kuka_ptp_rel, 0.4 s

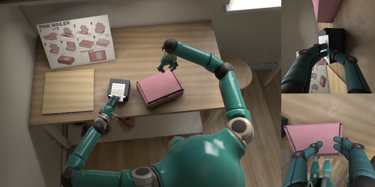R joints 92 46 -47 80 78 -108 142, 575 -161 969, 3 -1 -100, -4 -100 0, 27, tips 0 -23 146, 12 22 147, -12 22 147. L joints 60 76 -64 107 34 -1 40, 576 168 876, 63 -68 -36, -24 27 -93, 0, tips 0 4 143, 12 -8 146, -12 -8 146. Torso joints 435. Base. Camera -83 288 2286, 40 -17 -90, -44 -90 -3

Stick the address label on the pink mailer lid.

R: PTP_REL {A1 -0.06, A2 0.07, A3 0.02, A4 -0.15, A5 0.00, A6 0.09, A7 -0.22}
R: GRIP(27.6)
L: PTP_REL {A1 -8.77, A2 2.02, A3 6.00, A4 2.98, A5 -1.76, A6 1.04, A7 -1.43}
